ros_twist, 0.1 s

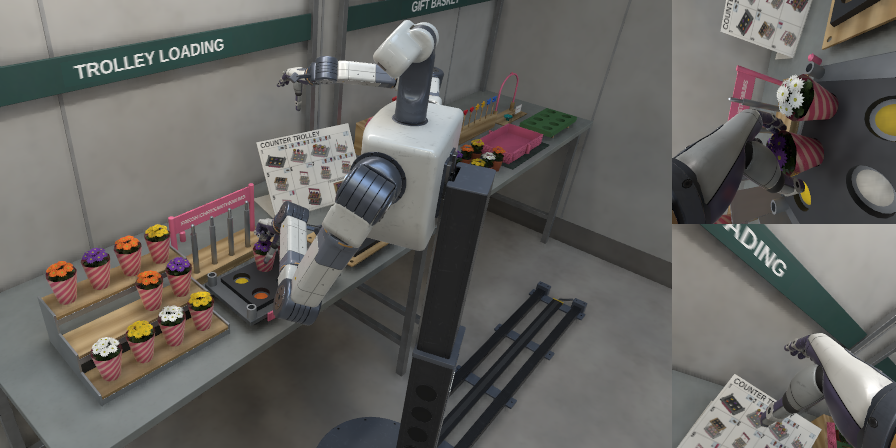R 579 -480 485, 37 -21 -91, 78 -45 43, 96, tips 15 -12 123, 21 106 124, 4 106 125, -13 107 122, -28 104 102. L 466 -88 129, 35 23 -91, -56 83 0, 81, tips 15 1 124, 23 -94 125, 6 -95 125, -10 -40 63, -21 -39 57. Base. Camera -211 1174 1132, 29 -80 -53, -93 -37 6

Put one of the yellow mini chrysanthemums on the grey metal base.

right_twist: {linear: {x: 0.000, y: 0.000, z: 0.000}, angular: {x: 0.00, y: 0.00, z: 0.00}}
right_gripper: {position: 0.096}
right_thumb: {thumb_x: 0.000, thumb_y: 0.000, thumb_z: 0.000}
right_index: {index_x: 0.000, index_y: 0.000, index_z: 0.000}
right_middle: {middle_x: 0.000, middle_y: 0.000, middle_z: 0.000}
right_ring: {ring_x: 0.000, ring_y: 0.000, ring_z: 0.000}
right_little: {little_x: 0.000, little_y: 0.000, little_z: 0.000}
left_twist: {linear: {x: 0.000, y: 0.000, z: 0.000}, angular: {x: 0.00, y: 0.00, z: 0.00}}
left_gripper: {position: 0.081}
left_thumb: {thumb_x: 0.000, thumb_y: 0.000, thumb_z: 0.000}
left_index: {index_x: 0.000, index_y: 0.000, index_z: 0.000}
left_middle: {middle_x: 0.000, middle_y: 0.000, middle_z: 0.000}
left_ring: {ring_x: 0.001, ring_y: 0.001, ring_z: 0.014}
left_little: {little_x: 0.000, little_y: 0.000, little_z: 0.000}
cmd_vel: {linear: {x: 0.000, y: 0.000}, angular: {z: 0.00}}
